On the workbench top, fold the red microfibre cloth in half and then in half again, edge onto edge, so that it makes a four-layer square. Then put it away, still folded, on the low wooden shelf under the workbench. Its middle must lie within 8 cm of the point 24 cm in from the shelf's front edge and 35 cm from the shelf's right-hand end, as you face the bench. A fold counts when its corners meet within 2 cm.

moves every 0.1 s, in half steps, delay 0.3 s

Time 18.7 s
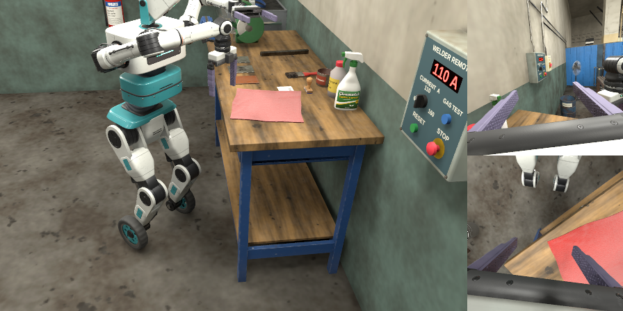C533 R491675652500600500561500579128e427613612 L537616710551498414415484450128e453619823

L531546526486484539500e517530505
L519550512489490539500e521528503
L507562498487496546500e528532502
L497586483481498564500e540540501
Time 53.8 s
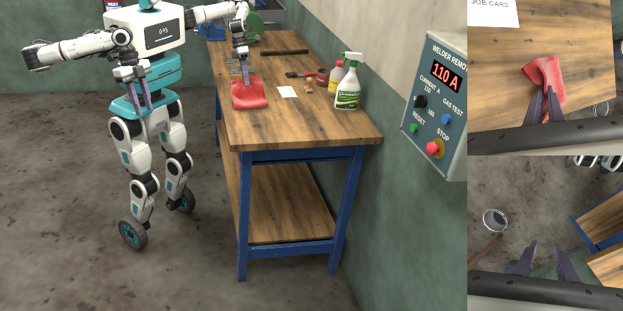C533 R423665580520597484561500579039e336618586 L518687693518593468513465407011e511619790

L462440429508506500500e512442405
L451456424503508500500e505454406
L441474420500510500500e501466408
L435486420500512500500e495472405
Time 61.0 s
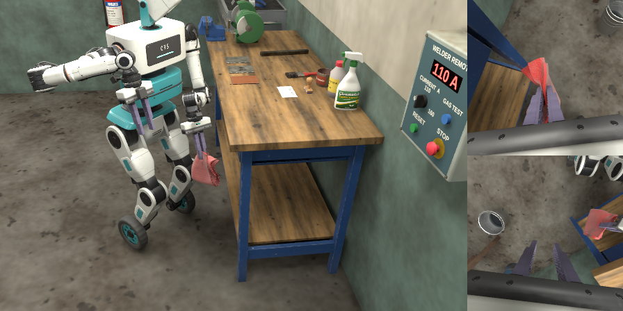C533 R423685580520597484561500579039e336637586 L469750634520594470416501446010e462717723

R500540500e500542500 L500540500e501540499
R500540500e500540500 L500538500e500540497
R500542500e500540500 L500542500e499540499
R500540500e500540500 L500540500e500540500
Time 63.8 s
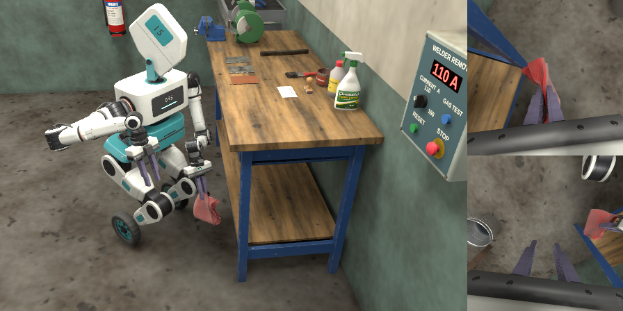C533 R423745580520597484561500579039e336697586 L469810634520593470416501446010e462777722

hold
L504516525494494503500
L506532552486488509500
L510544572479484511500
L514548582476480514500e478524638
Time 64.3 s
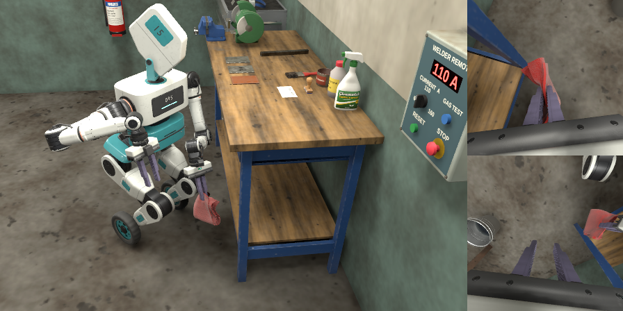C533 R423745580520597484561500579039e336698586 L469810634520593470416501446010e462777722

L521548583475478515500e474512645
L532546577474478514500e478496638
L552540567476476511500e484484617
L570532560481472509500
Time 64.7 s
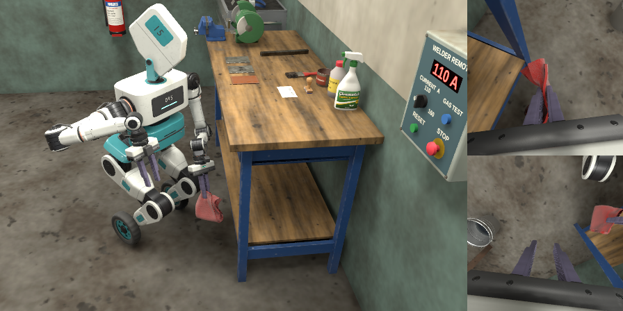C533 R423745580520597484561500579039e336698586 L471818646517591462422488439010e460783746

L587524545483468506500
L599518532487468505500
L604514526489470503500e512494514
L607510523489472503500e510496507
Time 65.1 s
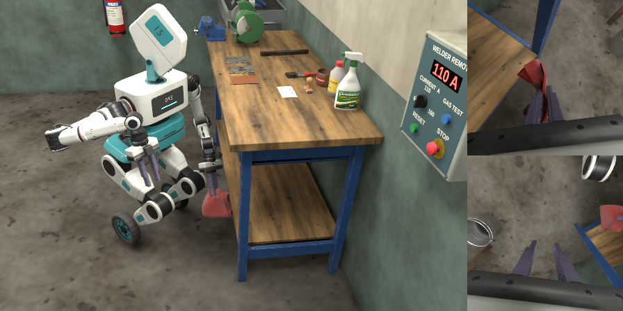C533 R423745580520597484561500579039e336698586 L483828663517583447438467429010e457780772

L607510523489472503500e513496501
L607510523489470503500e515498495
L605510522487470502500e515500490
L605508522487472502500e516502485
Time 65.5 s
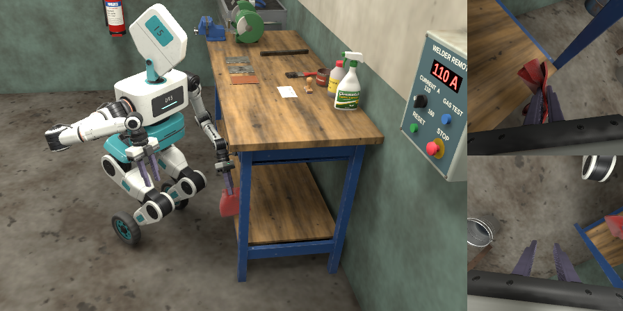C533 R423745580520597484561500579039e336698586 L505831669526579444456458420010e460778777

L605508522489472503500e519502480
L605510522487470505500e525502474
L605510522487470505500e524500471
L606510525489470503500e526500467
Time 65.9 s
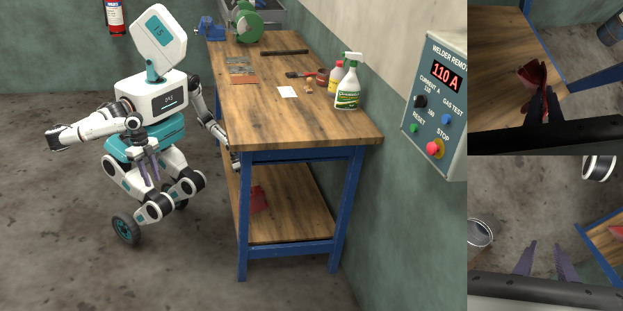C533 R423745580520597484561500579039e336698586 L529833674536575444475450417010e464778775

L599512529489470503500e522500468
L583518539489468503500
L546528556492466506500
L507538572495466509500
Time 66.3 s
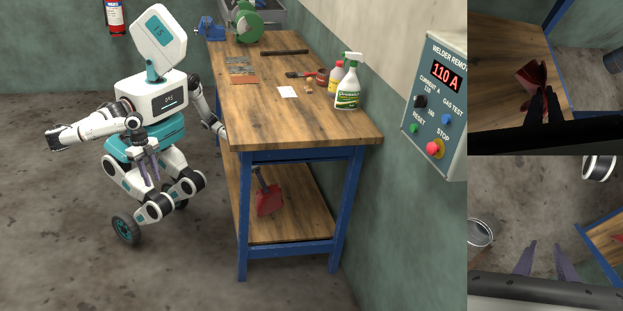C533 R423745580520597484561500579039e336698586 L553836679545571446495442419010e471778769

L482544578496468510500
L472544577499472510500
L473542573503486511500e468502525
L477540569506500514500e499490540
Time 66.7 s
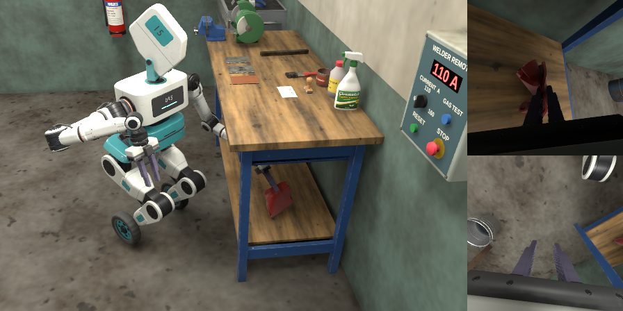C533 R423745580520597484561500579039e336698586 L564840688553570452515437424010e469779766

L484540567508506515500e519480545
L484542564508508515500e523478540
L486538556509506511500
L487536546510502507500
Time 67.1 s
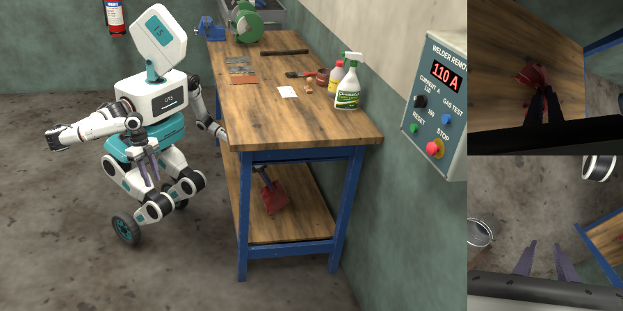C533 R423745580520597484561500579039e336698586 L559850705554574461531439427010e463779773

L489536541510500507500
L487534540510500507500
L489532536512500505500
L488530533510498504500
